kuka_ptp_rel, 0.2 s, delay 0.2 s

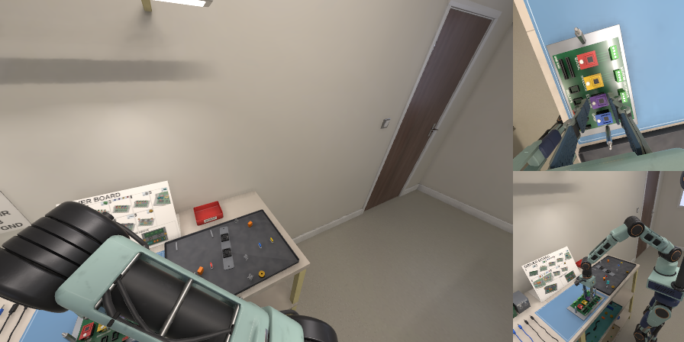R joints -55 50 -14 88 16 44 125, 423 399 51, 0 0 -100, 100 -1 0, 42. Torso joints 441. Base. Camera 1 96 742, 78 -38 -51, -44 -90 0

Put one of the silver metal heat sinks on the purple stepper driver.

PTP_REL {A1 -0.15, A2 -1.40, A3 -0.34, A4 0.27, A5 -0.26, A6 1.09, A7 0.07}
